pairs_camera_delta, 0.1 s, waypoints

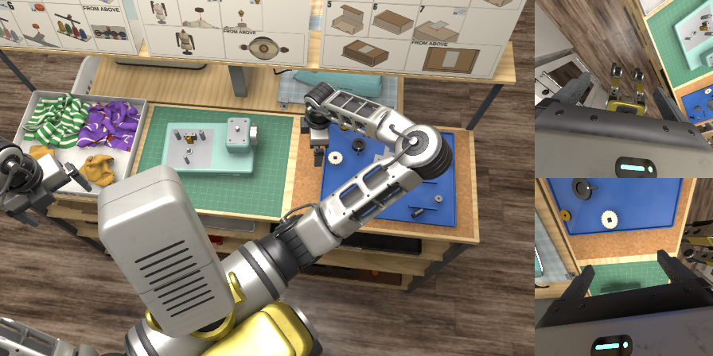R 133 -94 1215, 5 40 91, 1 91 -41, 110. L -414 50 901, 7 40 91, 80 -57 20, 110. Base. Camera 1236, -7 -41 -91

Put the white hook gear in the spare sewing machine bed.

R: position x=+6 y=+1 z=+6 rotation rx=+0.3 ry=+1.6 rz=+2.4 | L: position x=+1 y=+0 z=+0 | base forward=-1 left=+0 turn_left=+0.0
